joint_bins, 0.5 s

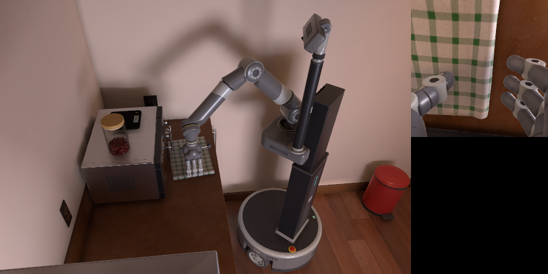R joints -52 39 13 93 -26 58 -88, 347 516 968, 0 0 -100, -77 63 0, 70, tips 0 -48 176, 30 45 178, 0 45 178, -30 45 178. Torso joints 805. Camera -479 1373 2166, 50 -58 -64, -77 -64 -1

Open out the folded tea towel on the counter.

128 130 128 128 128 126 129 118 128 128 128 128 128 128 128 128 128 128 128 128 128
